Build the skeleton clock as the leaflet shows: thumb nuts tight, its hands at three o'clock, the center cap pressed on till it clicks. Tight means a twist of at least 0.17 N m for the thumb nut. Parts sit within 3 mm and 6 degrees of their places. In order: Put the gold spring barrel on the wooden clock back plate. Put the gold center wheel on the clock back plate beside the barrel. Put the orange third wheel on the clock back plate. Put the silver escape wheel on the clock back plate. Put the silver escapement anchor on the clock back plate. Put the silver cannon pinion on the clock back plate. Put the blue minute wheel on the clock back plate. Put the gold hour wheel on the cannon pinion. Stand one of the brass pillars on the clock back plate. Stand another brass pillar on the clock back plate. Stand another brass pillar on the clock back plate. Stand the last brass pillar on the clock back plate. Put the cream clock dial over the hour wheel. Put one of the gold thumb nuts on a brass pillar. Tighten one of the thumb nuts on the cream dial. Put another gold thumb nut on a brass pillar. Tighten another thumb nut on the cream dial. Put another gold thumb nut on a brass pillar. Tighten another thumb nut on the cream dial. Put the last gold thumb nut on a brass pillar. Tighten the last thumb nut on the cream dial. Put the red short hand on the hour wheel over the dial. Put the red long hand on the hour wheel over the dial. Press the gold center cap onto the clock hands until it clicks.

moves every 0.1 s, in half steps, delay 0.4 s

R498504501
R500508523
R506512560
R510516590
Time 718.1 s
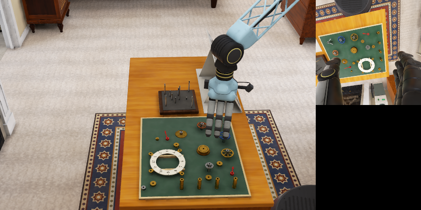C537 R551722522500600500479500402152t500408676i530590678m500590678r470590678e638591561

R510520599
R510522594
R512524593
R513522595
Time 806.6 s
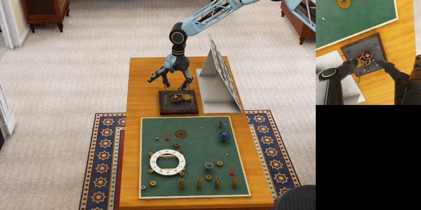C537 R516766637495600499407496536054t500460675i530625657m500538678r470625657e609633613

R512496416i500501500m500499500
R511496417t500504499i500498502m500495499r500499501
R512498416t500501500i500501500m500499500r500503497e517458462
R512498416m500501501r500505496
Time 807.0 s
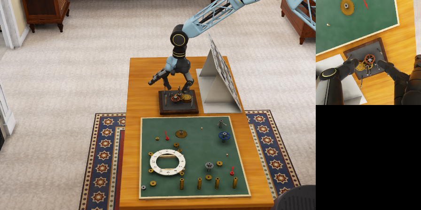C537 R518764624495600499407496536051t500461675i530623657m500535678r470623659e610629608

R512500416m500503501
R515504412499502498500
R520510406499504498500r500501499
R525512406500506500500
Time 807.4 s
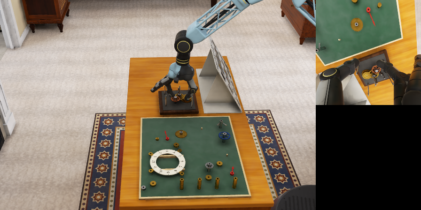C537 R521763608495600499407496536048t500462675i530625657m500534678r470623659e611623600

R528514406502506499500
R528514406501506497500
R528514406499506498500
R529512408499506498500
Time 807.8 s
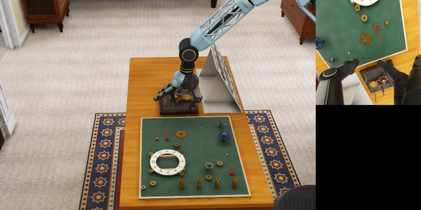C537 R525764591495600499408496539050t500462675i530625657m500535678r470625657e611618590

R529508408502506499500
R526510407502506499500
R528516406
R525516410499506498500
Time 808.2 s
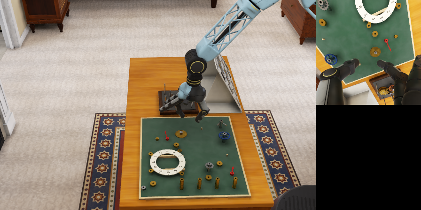C537 R532766573496600500410497543050t500462675i530625657m500535678r470625657e611614579

R524512408499506498500e510484447
R525512406501506497500e511484444
R527514405502506499500
R527514405500506500500
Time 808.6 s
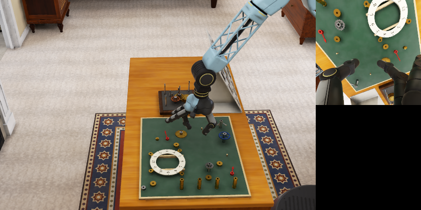C537 R539768552496600500412497547050t500462675i530625657m500535678r470625657e611612567

R527514409500504500500
R519520435
R510528462
R502532480
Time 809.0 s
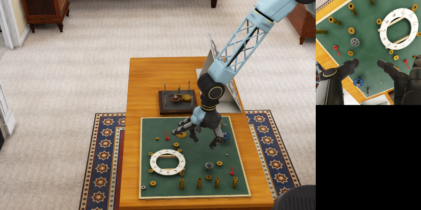C537 R544770535497600501414497550050t500462675i530625657m500535678r470625657e612611555

R501530483
R500528488
R500528496
R498526501
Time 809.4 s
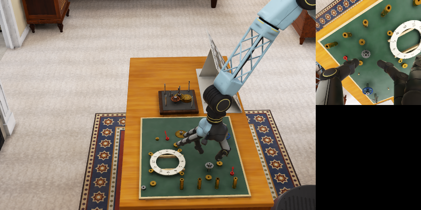C537 R547775525497600501414497551050t500462675i530625657m500535678r470625657e611613547

R499524503
R498518501
hold
R498504501500502500500
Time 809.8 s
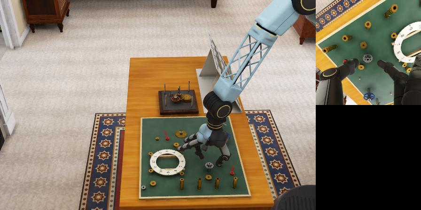C537 R547779524497600501414497551050t500462675i530625657m500535678r470625657e608616546

R498502501
hold
R498506501t500502501m500498500
R498514501t500502500i500499501m500495499r500498501
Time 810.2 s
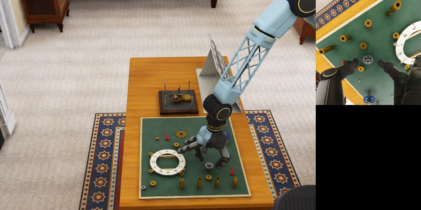C537 R548781524497600501414497551050t500462675i530625657m500535678r470625657e607617545

R498520501t500501500i500499500m500498500r500500499
R497522499t500501500r500501499
R498520501i500502498
R498518501i500503497
R498516501i500503497
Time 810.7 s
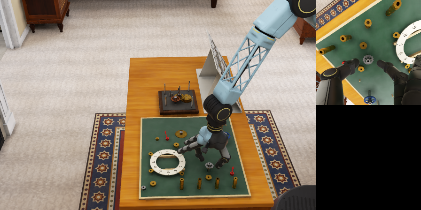C537 R548783524497600501414497551046t500463676i530625657m500533678r470623658e606619545

Ri500505496
Ri500505496
hold
hold
